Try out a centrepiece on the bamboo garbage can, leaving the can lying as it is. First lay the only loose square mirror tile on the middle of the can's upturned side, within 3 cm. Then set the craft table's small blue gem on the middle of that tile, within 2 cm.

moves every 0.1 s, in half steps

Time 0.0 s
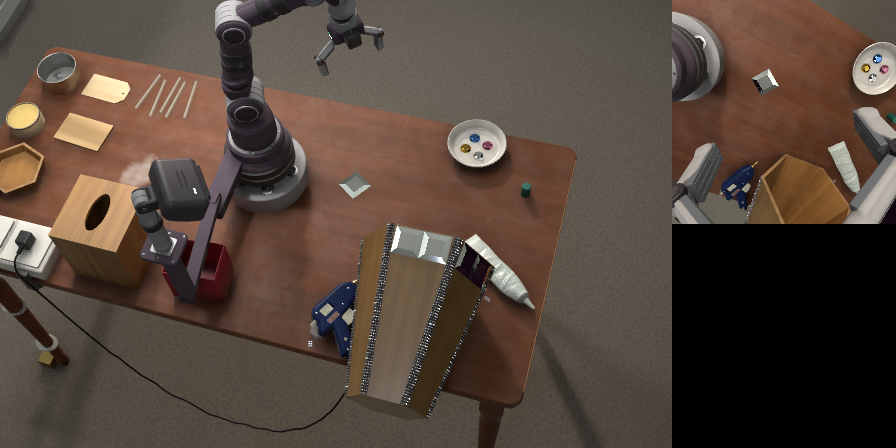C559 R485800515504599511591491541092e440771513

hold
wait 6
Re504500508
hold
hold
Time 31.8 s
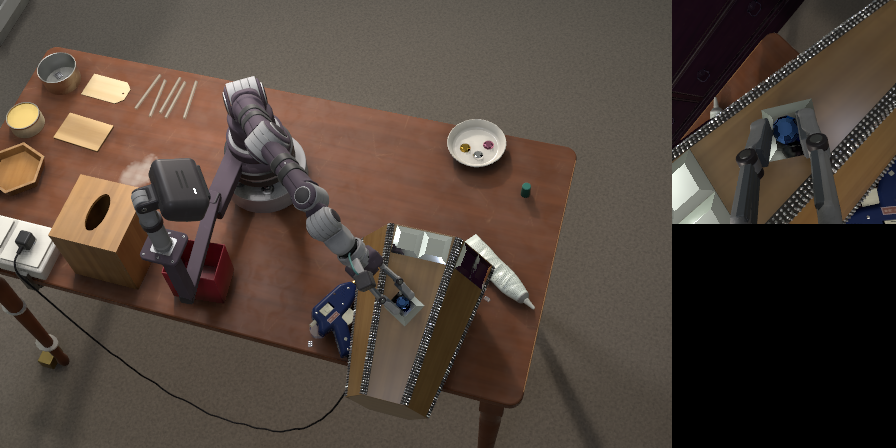C559 R500831416555578470429526435020e451797472

R499502497
hold
hold
R502508501499500502500
R504514501
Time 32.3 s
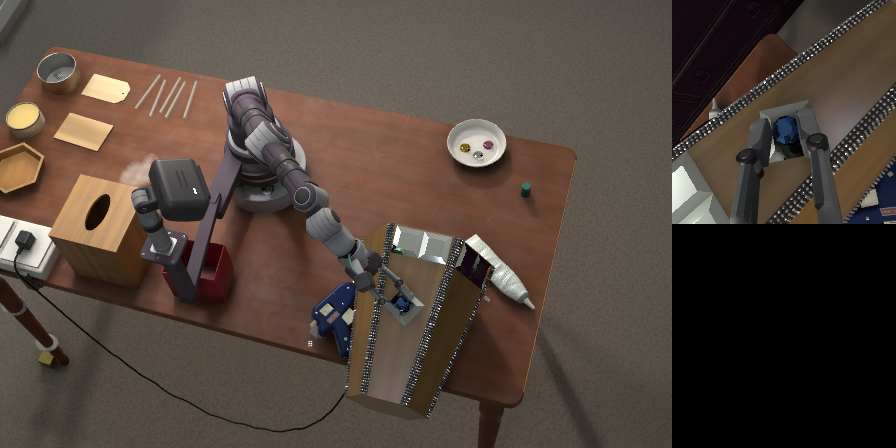C559 R500831416555578470428526435020e451798472

R506518502
R506518502
R504514501
R501510503
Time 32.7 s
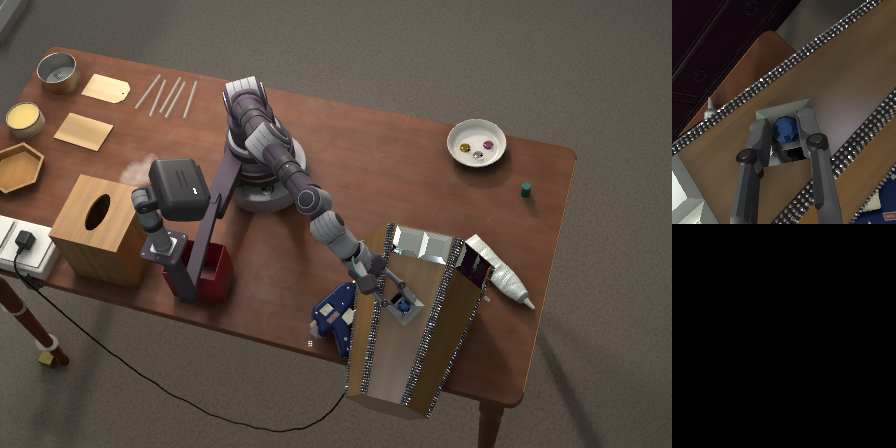C559 R501834417554578470428525435020e451798472

hold
hold
hold
R500500500500500500500
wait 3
R500500500500500500515
R500500500500500500503
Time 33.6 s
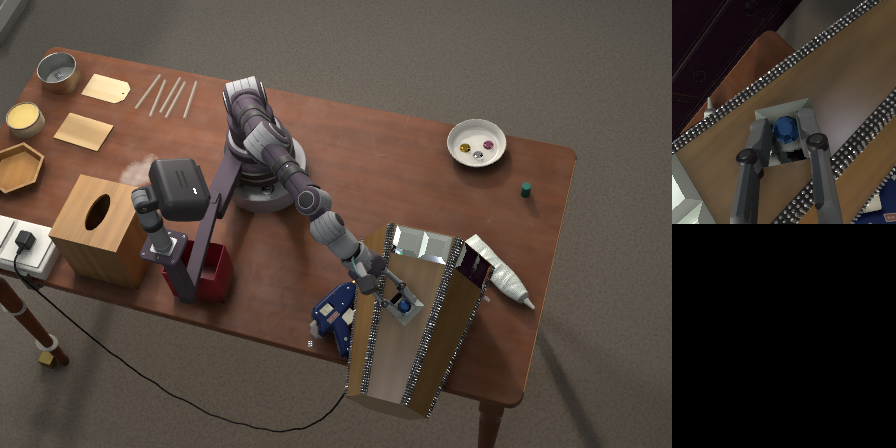C559 R501835417555578470428525435020e450798472

hold
hold
hold
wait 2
R498494499
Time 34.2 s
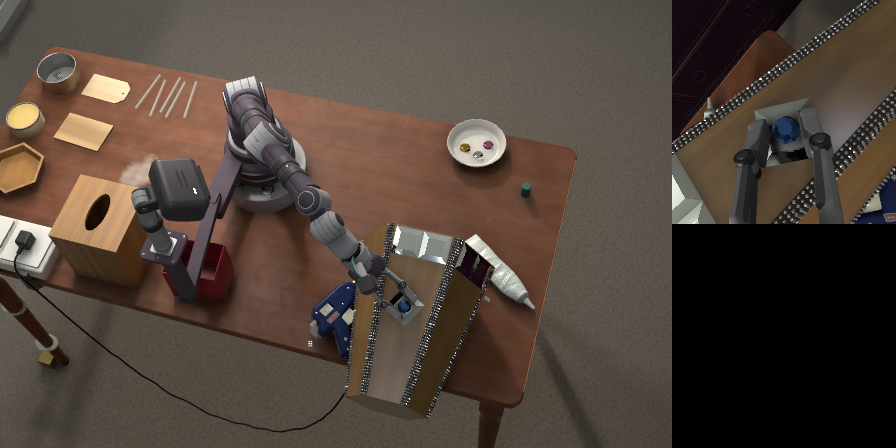C559 R501835417555578470428525435024e450798472

R496486500502500501536
R488470504
R478450507
R464430517
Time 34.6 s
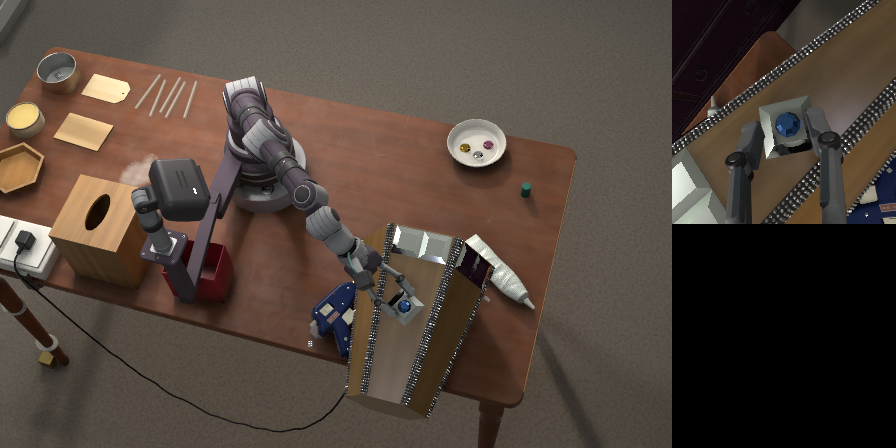C559 R499830417554579470428525435037e450796472

R457420525
R460428528
R469446525
R482470515
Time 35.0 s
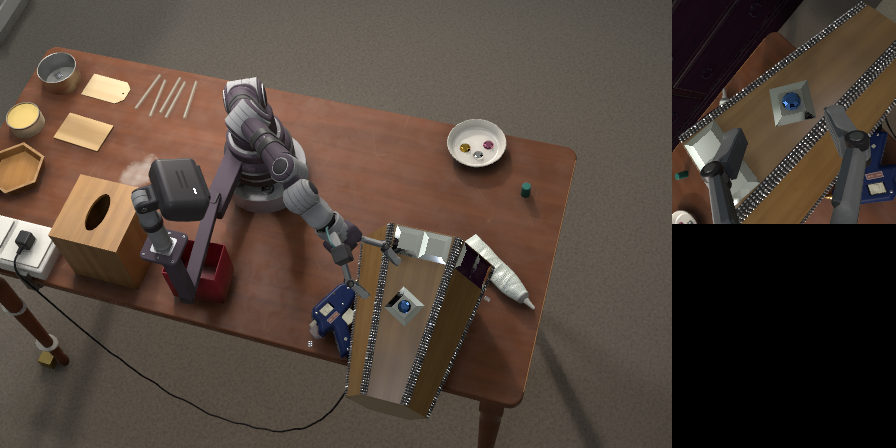C559 R492817421554578470428525435059e444788477

hold
hold
hold
hold
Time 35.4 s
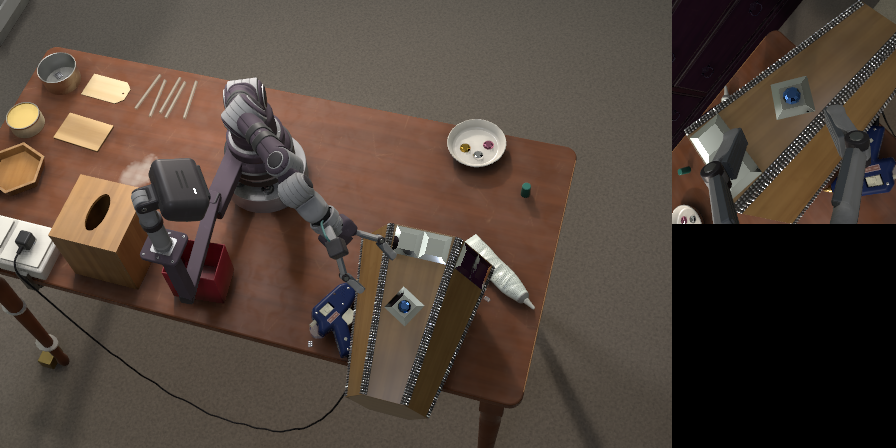C559 R491816422554579470428525435059e443787477

hold
hold
hold
hold
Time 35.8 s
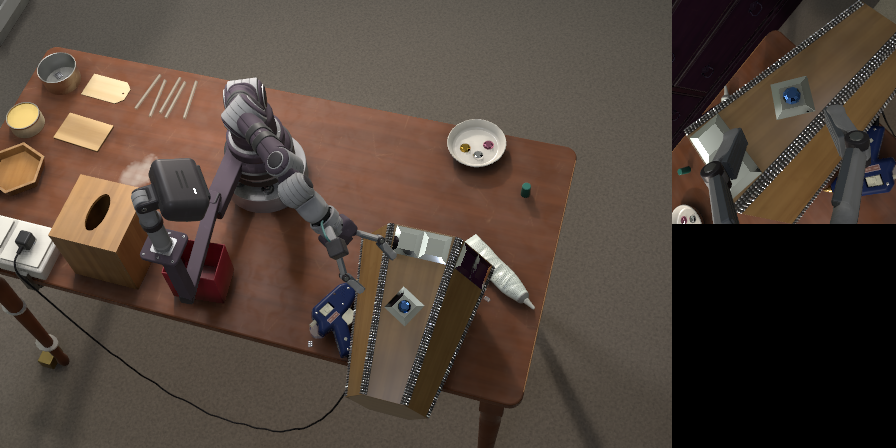C559 R491816422554579470428525435059e443787477

hold
hold
hold
hold
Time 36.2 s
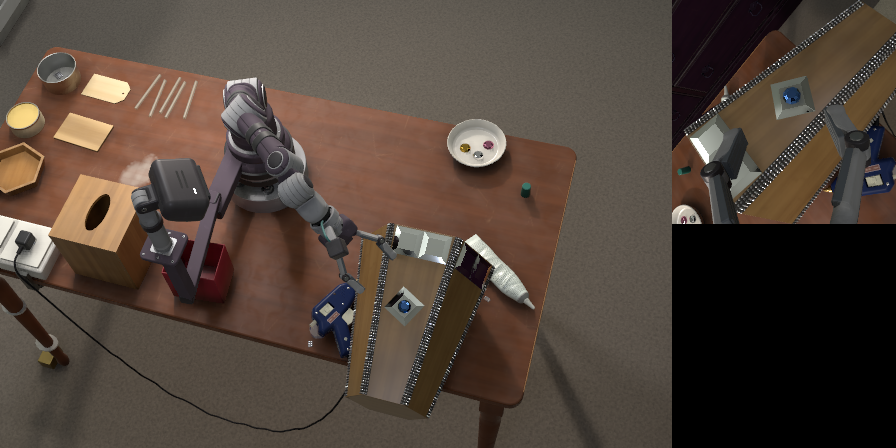C559 R491816422554579470428525435059e443787477

done
